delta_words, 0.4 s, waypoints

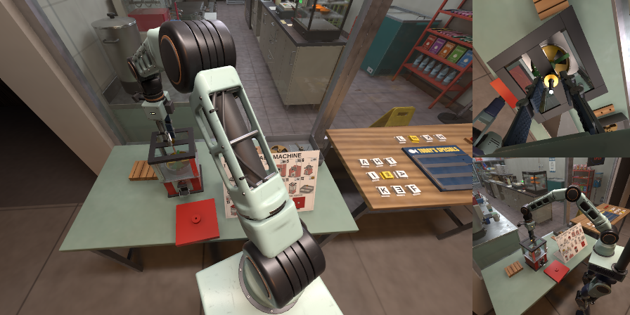R -273 505 550, 0 100 0, 6 0 100, 37. Base. Camera 823, 0 75 66, 100 0 0

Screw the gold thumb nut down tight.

R down 1 ccw 39 close 1 B500500500
